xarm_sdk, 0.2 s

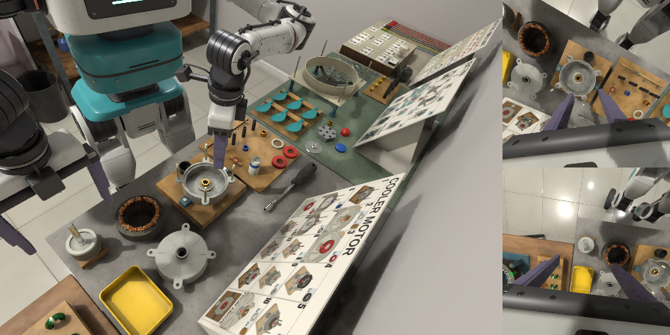R 459 -300 170, 0 0 -100, -20 98 0, 128. L 450 32 142, 0 0 -100, -73 68 0, 61. Base. Camera 815 -254 654, -43 48 -76, 62 77 13
right.set_servo_cartesian([458.8, -300.3, 170.0, -180.0, 0.1, -168.6])
right.set_gripper_position(850)
left.set_servo_cartesian([449.9, 32.0, 141.7, 179.8, -0.1, -133.0])
left.set_gripper_position(402)
base.move(0.0, 0.0, 0.0)

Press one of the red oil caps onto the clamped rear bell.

right.set_servo_cartesian([458.7, -299.8, 169.9, -179.9, 0.1, -168.6])
left.set_servo_cartesian([455.2, 69.2, 140.7, 179.8, -0.1, -131.5])
base.move(-0.1, 0.1, 0.0)
